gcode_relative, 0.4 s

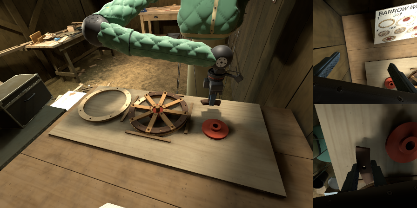R 516 125 80, 0 0 -100, 97 24 0, 28. L 947 377 431, 20 2 -98, -24 -97 -7, 110. Camera 1092 141 531, -68 -36 -64, -40 91 -9

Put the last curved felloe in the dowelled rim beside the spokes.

T1 G91 G1 X15.1 Y-110.0 Z0.2 A0.1 B-0.2 C17.6 S0.3
T2 G91 G1 X-0.2 Y-1.6 Z0.7
